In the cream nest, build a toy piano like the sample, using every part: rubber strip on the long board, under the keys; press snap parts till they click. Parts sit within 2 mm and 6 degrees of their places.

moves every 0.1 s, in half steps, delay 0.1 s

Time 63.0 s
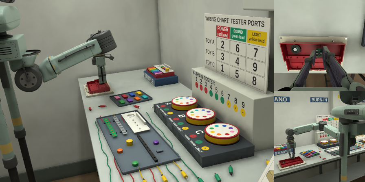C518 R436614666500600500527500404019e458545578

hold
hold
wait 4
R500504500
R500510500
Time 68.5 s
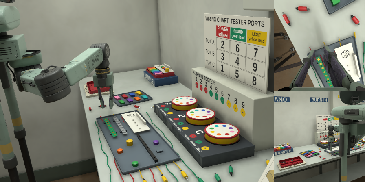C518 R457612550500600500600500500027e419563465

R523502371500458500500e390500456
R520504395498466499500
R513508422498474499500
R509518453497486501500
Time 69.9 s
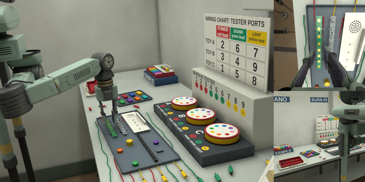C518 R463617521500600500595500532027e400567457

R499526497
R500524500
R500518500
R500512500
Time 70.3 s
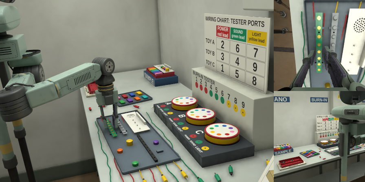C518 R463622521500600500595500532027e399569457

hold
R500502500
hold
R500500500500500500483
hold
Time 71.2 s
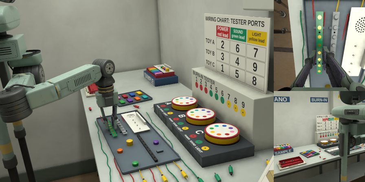C518 R463622521500600500595500532017e399569457

R500500500500500500492
hold
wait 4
R500486500
R500472500
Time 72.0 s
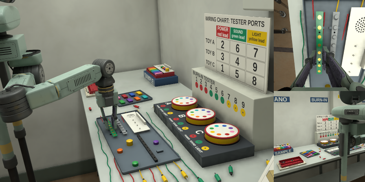C518 R463622521500600500595500532017e399569457

R500460500
R500460500
R500474500
hold
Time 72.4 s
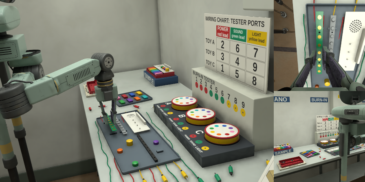C518 R463615521500600500595500532017e399565457

hold
R500500500
R499498502
R497492508
R494488520
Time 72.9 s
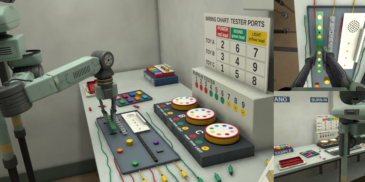C518 R462614522500600500595500532017e400565458

R486492550
R478498584
R469500611500502500500
R463500627
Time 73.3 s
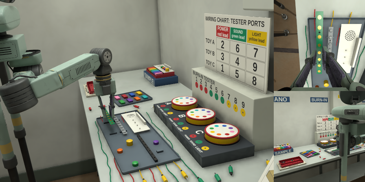C518 R458613537500600499595500531017e411561461

R460500632
R460500635
R460500635502502501500
R458500638
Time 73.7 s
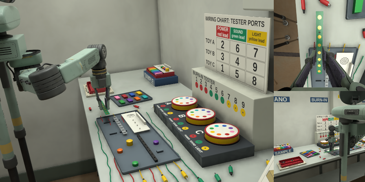C518 R451612561500600499595500531017e435554476

R459500636
R462500636503502499500
R462500633e585482639
R460500635
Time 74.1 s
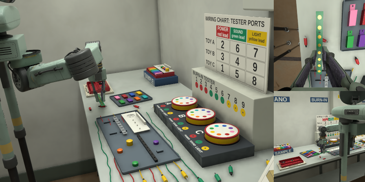C518 R442613589500600499596500529017e456548504

R460500635503502499500
R460500639
R460498635503502499500
R460498635
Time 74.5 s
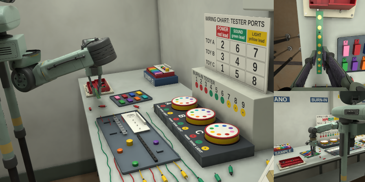C518 R433613620500600499596500528017e465545537

R460500635502502501500
R461500638
R462500633503502499500
R465500621
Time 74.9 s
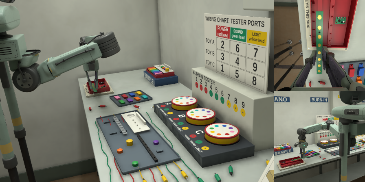C518 R424613648500600498596500527017e462545567

R473500595
R483502565
R494506534
R500510514
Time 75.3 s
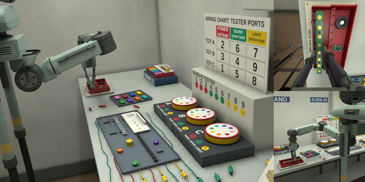C518 R420613662500600499596500527017e458546581

hold
hold
R501500498500502500500
hold
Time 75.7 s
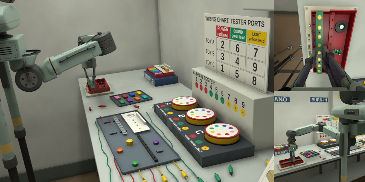C518 R420614663500600500596500527017e458546581

hold
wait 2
R502504501
R503510499
R501518498
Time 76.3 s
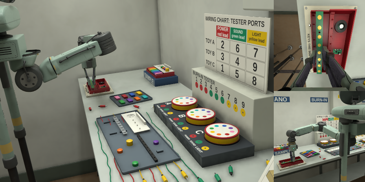C518 R420615663500600500597500526017e458547581

R500524500
R500524500
R500520500
R500516500
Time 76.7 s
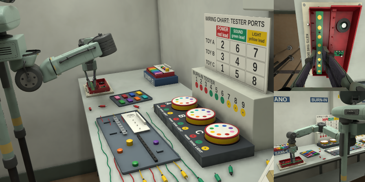C518 R420619663500600500597500526017e458549581

R500510500
R500506500
hold
hold
R500502500500500500514
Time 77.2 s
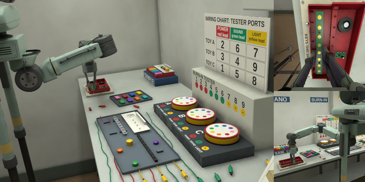C518 R420621663500600500597500526017e458550582

R500500500500500500504
hold
hold
hold
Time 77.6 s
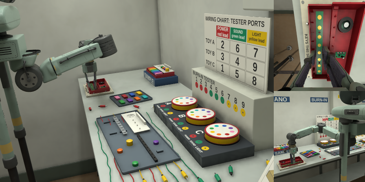C518 R420621663500600500597500526021e458550582

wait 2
R500488500
R500474500
R500462500
R501458498500500500504
R504470491
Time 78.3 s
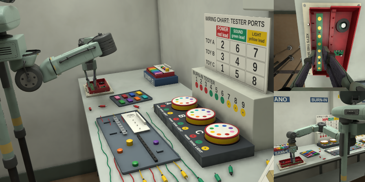C518 R420614663500600500597500526023e458546581

R508490477
R520500448
R533500418e528504418
R541500392500498500500e531502389
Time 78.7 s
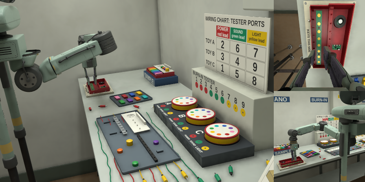C518 R423612655501600500597499526025e461545571

R546500377
R546500374499498502500
R548500371
R547502372497498501500
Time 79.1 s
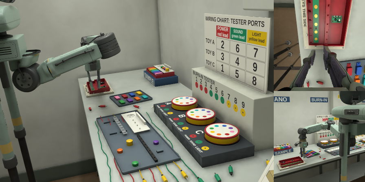C518 R432612631500600501596499527025e465545542

R550500372497498501500
R549500369
R549500369499498502500
R548502371
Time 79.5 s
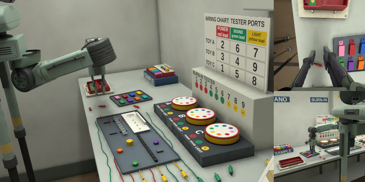C518 R443612601500600501596500528025e459547511

R550500372498498499500
R548500374e422526376
R547500375497498501500
R551500370
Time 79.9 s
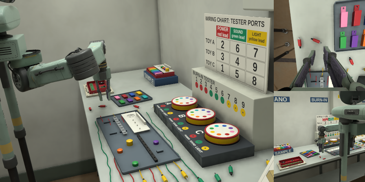C518 R453612575500600501596500530025e443553484

R550500372497498501500
R548500371
R548500371498498499500
R547500375
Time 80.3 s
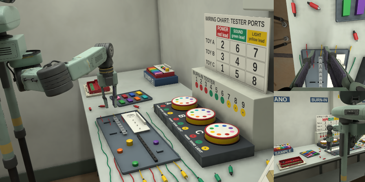C518 R463612548500600501595500531025e423558468

R547502380
R538504400497498501500
R528508425
R517516456
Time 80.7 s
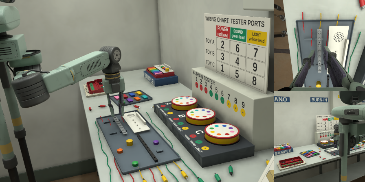C518 R471613529500600500595500532025e410561461

R511522481
R503516495
hold
hold
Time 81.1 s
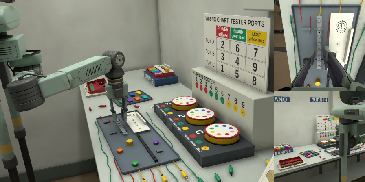C518 R472616525500600500595500532025e409563461

hold
hold
R500512500
R500522500
R500526500
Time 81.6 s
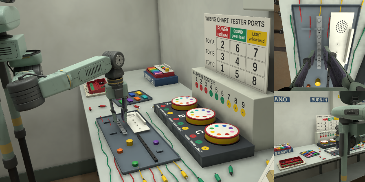C518 R472618525500600500595500532025e409564461

R500524500
R500518500
R500512500
hold
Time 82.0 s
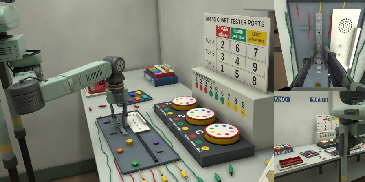C518 R472622525500600500595500532025e409566460

hold
hold
R500500500500500500484
hold
hold
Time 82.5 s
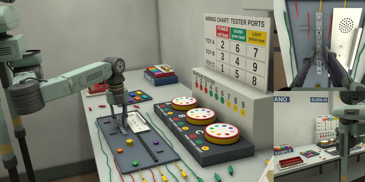C518 R472622525500600500595500532020e409566460

hold
hold
hold
hold
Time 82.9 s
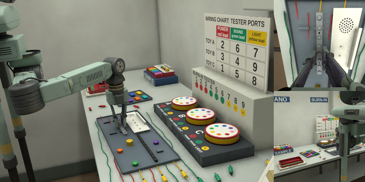C518 R472622525500600500595500532015e409566460

R500500500500500500504
hold
hold
hold
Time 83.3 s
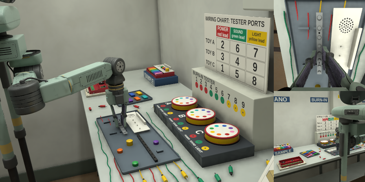C518 R472622525500600500595500532015e409566460

hold
R500486500
R500472500
R500460500
R500462500
R500476500
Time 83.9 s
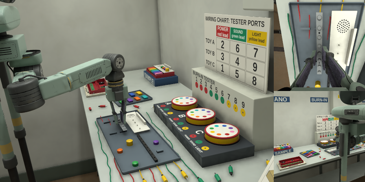C518 R472616525500600500595500532015e409562461

R500490500
hold
hold
R497494508
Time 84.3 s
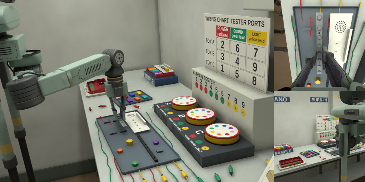C518 R472614525500600500595500532015e409561461

R492490519
R481492550
R470496581e544498517
R461500609500502500500e565494529
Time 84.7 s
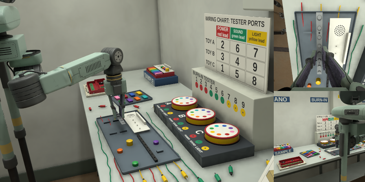C518 R470613532500600499595500532015e414560463

R453500625
R451502631502502501500
R451500631
R449500634502502501500
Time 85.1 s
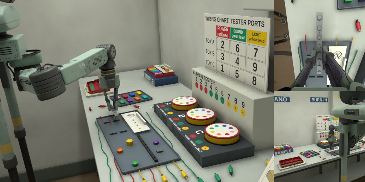C518 R459613561500600499595500530015e433556475

R451500631
R450500633503502499500
R452500629
R452500629502502501500
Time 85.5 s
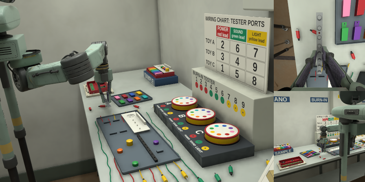C518 R448613587501600499596500529015e452550498

R453500632502502501500
R450500635
R451498631503502499500
R451498631
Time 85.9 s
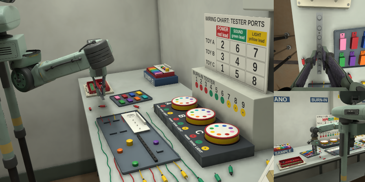C518 R438613615500600499596500528015e464546529

R453500632503502499500
R453500632
R454500630503502499500e489506639
R454500630e479510635
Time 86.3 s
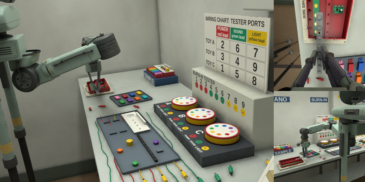C518 R428613642500600499596500527015e464545559

R458500621503502499500e471510623
R467498596
R478500565
R491506532
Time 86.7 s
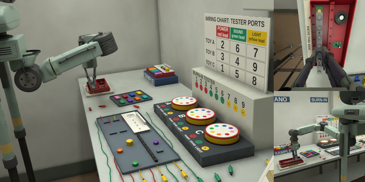C518 R420613660500600499597500526015e458546580

R499510512
R501508503
R503504499
hold
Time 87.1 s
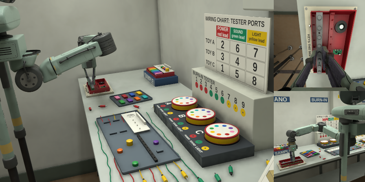C518 R420614663500600500597500526015e458547581

hold
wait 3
R500504500
R500508500
R500514500
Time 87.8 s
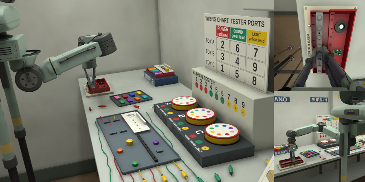C518 R420615663500600500597500526015e458548581

R500518500
R500520500
R500520500
R500514500
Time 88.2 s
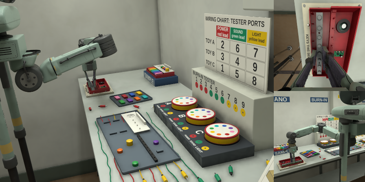C518 R420619663500600500597500526015e458550581

R500510500
R500506500
hold
hold
R500502500499500502514
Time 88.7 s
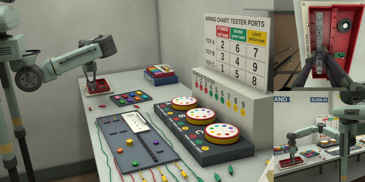C518 R420620663500600500597500526016e458550582

R500500500499500502505
hold
hold
hold
hold
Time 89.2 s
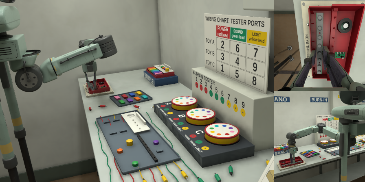C518 R420620663500600500597500526020e459550582

R500488500
R502474501
R506452502501500498500
R514434500499498497500
R540422501502490494500
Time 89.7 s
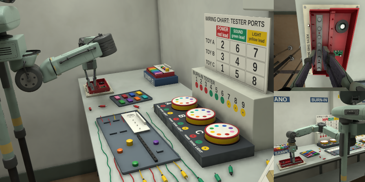C518 R421613663500600500597500526020e458546580

R568420502504482491500
R602422503504474486500
R620428503506470484500
R629442505508470481500
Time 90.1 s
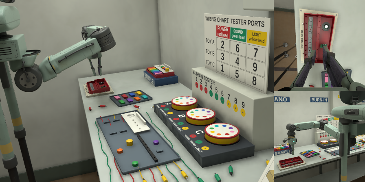C518 R440595664509600504590490542020e458539574

R620462503508472484500
R592484503506478487500
R560498504504486491500
R529508503503492495500
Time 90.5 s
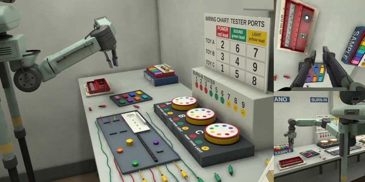C518 R459590664516598511582481554020e460539569

R509510501
R500508500
hold
R500502500
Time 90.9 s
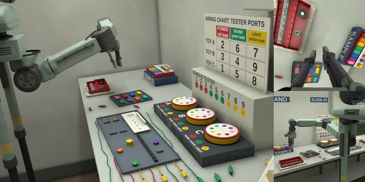C518 R461591665517598512580479556020e460540568

hold
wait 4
R497500501
hold
hold
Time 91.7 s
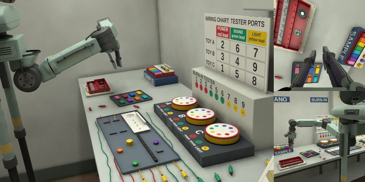C518 R461591665517598512580479556020e460540568

hold
R502500494500500500511
R504500483499502502500
R509500461498506503500
R516502436496508507500
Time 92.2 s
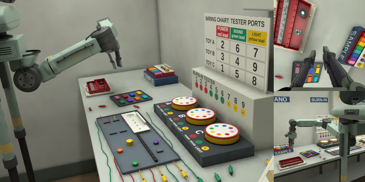C518 R461591661516598511582481555032e461540565

R525516409493512510500
R528532389491514513500
R528546382491516513500
R530556380491516513500
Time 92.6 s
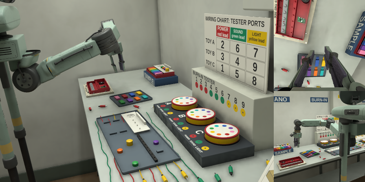C518 R467597640509599505588489547031e464542546

R526558392493514514500
R523558407494512513500
R516560433494508508500
R509556461497506505500
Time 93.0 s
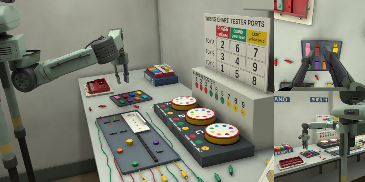C518 R472608622502600501592498540031e465549530

R504542483
R502528494
hold
hold
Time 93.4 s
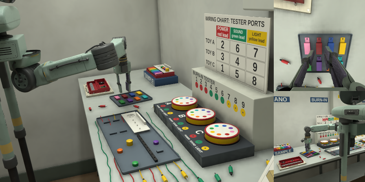C518 R472615618500600500592500539031e465552528

R500500500
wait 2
R499510502
R498520503
R499526502
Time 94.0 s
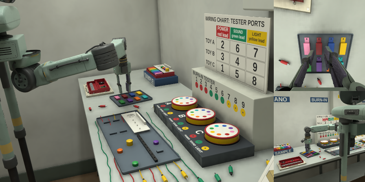C518 R472618619500600500592500539031e465553528

R500524500
R498518499
R498510499
R500504500
